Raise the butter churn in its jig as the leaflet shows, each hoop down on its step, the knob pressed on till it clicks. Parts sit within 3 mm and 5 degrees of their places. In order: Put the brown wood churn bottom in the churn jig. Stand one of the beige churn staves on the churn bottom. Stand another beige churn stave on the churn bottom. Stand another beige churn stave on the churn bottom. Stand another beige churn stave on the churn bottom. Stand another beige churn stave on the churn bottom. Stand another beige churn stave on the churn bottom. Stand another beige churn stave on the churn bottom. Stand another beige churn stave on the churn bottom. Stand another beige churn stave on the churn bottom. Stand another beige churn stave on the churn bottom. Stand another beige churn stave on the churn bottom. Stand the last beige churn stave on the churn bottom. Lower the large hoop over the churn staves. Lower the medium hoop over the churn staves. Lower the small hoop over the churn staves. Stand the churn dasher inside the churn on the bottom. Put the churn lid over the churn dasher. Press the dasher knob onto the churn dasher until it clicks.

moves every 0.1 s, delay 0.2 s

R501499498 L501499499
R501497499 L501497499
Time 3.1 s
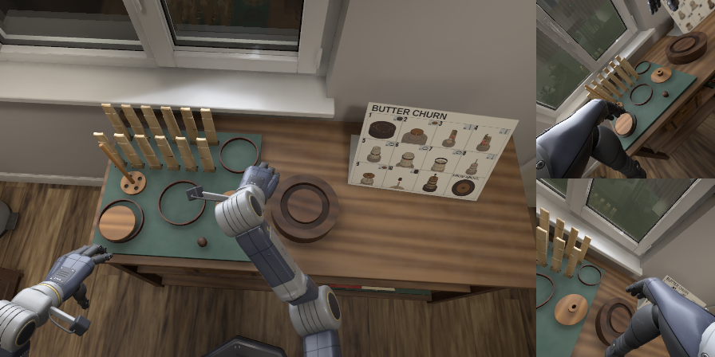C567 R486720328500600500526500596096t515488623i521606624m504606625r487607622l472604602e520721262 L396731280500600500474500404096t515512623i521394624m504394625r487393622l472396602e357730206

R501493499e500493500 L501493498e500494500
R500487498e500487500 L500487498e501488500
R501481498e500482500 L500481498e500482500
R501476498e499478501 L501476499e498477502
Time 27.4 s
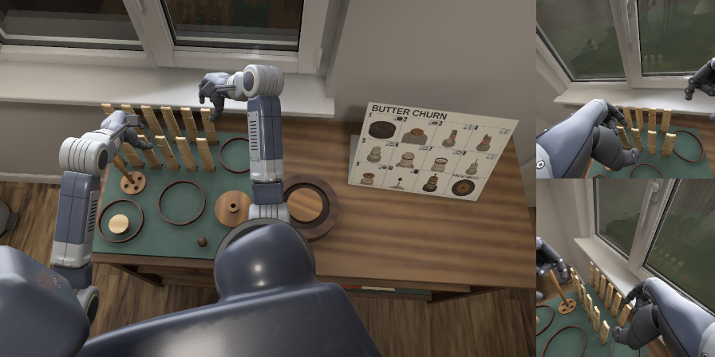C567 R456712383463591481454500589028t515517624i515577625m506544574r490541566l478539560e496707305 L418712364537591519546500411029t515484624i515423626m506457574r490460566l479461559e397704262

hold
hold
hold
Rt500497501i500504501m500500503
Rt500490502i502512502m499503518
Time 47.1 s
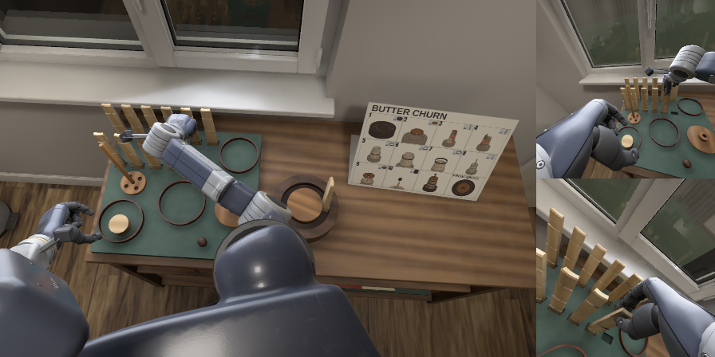C567 R431753383500600500506500600007t515534625i524555626m506556626r490540566l479539560e493705309 L397712308537591519546500411029t515484624i515423626m506457574r490460566l479461559e401717216

Ri497487495m499489495r500500497l501501497
Rr500500497l501500497
Rm499489495
Rt503523491r500500497l500500498
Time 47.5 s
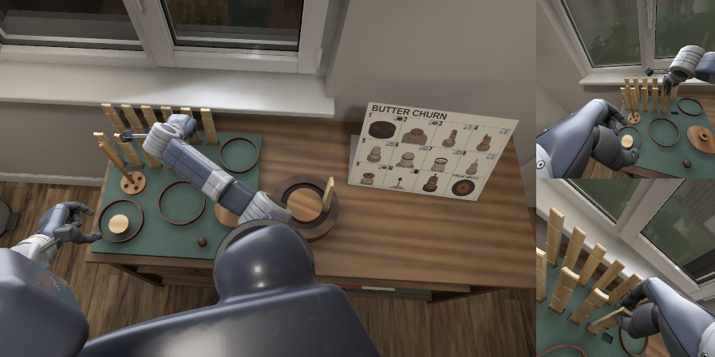C567 R431753383500600500506500600005t515536624i524555626m506557625r490540563l479540556e493705309 L397712308537591519546500411029t515484624i515423626m506457574r490460566l479461559e401717216

hold
Rr500500497l500500498
hold
Rr499501498l500501498
hold
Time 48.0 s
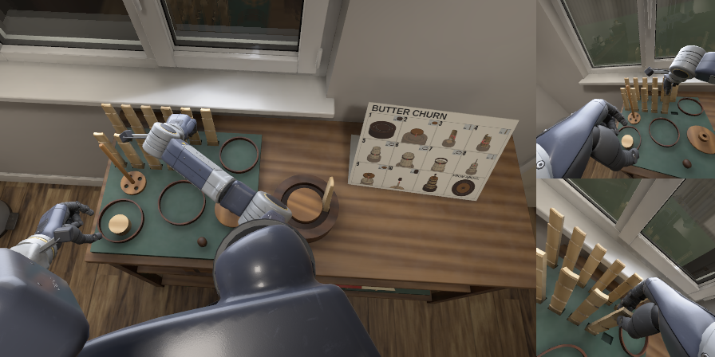C567 R431753383500600500506500600005t515536624i523555626m505556625r491540559l479539553e493705309 L397712308537591519546500411029t515484624i515423626m506457574r490460566l479461559e401717216

hold
R500491499r500501499l500501499
R501483499
R501474498
R502467497r500502499l500501500
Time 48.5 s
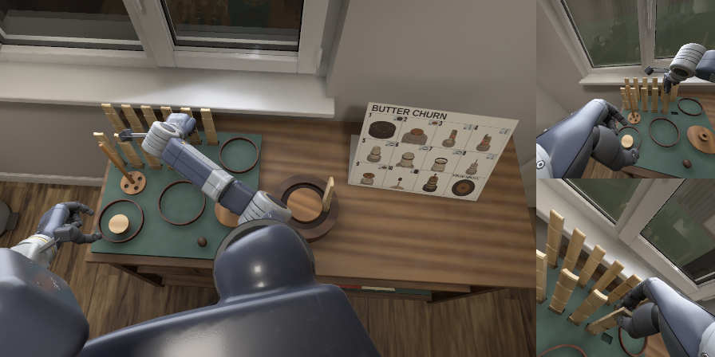C567 R431751383500600500506500600005t515536624i523555626m505556625r490541557l478541551e493705309 L397712308537591519546500411029t515484624i515423626m506457574r490460566l479461559e401717216

R506459497500497500500
R513457496500492500500
R530469492500482500500e527504490
R546485489499472500500
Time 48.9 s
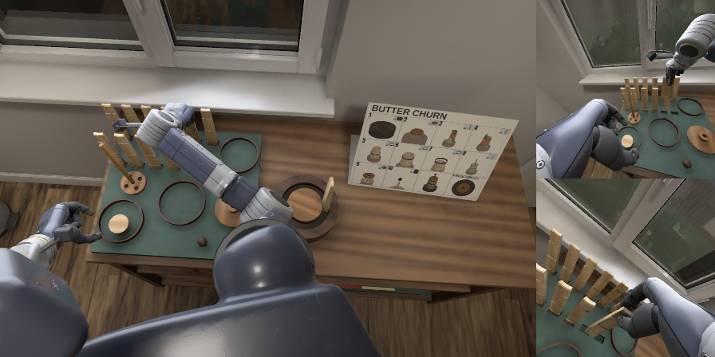C567 R433736382500600500503500600005t515536624i523556626m505556625r490543556l478542551e494704310 L397712308538591519546500411029t515484624i515423626m506457574r490460566l479461559e401717216

R554496488499468500500
R554499488500467500500
R553500488500466500500
R552501489500466500500
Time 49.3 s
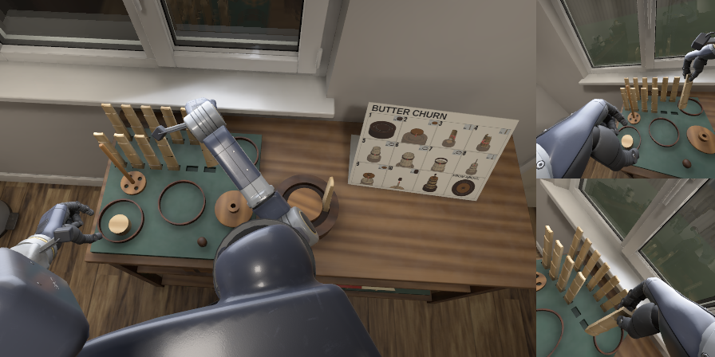C567 R453730378500600500463500593005t515536624i523556626m505556625r490543556l478542551e508708300 L397712308538591519546500411029t515484624i515423626m506457574r490460566l479461559e401716216

R552501490500466500500
R553500489500466500500e528490500
R554499488500466500500
R554500488499466499500
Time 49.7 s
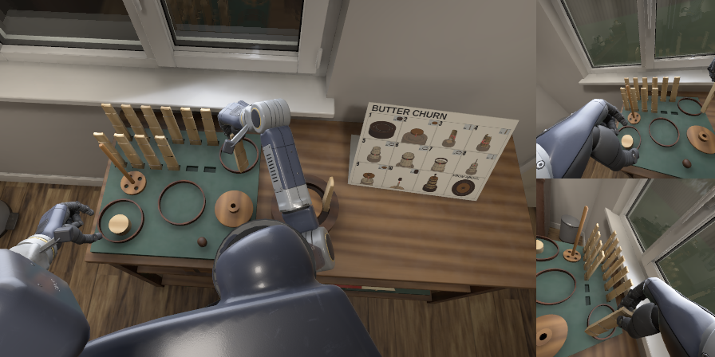C567 R475730373500600501423499563005t515536624i523556626m505556625r490543556l478542551e517709291 L397712308538591519546500411029t515484624i515423626m506457574r490460566l479461559e401716216

R554500488499466499500
R554500488499466499500
R553500487499466500500
R553500487499466500500
